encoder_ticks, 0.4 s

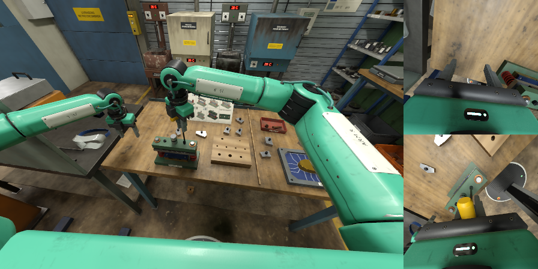R joints 93 4 -83 88 -88 97 -51, 533 106 238, 0 0 -100, -71 -71 0, 19. L joints 88 62 -95 97 -92 83 -140, 592 397 115, 0 0 -100, 8 -100 0, 68. Torso joints 678. Base. Head 3 46. Camera 135 6 611, 69 3 -72, 5 -100 0
3103,2095,1105,3044,1050,3153,1465,19,3047,2750,970,3153,1000,2994,458,68,678,0,0,2048,2081,2568

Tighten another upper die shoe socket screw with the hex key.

3105,2096,1111,3047,1054,3157,1302,11,3048,2751,970,3154,1000,2995,459,68,678,0,0,2048,2082,2568
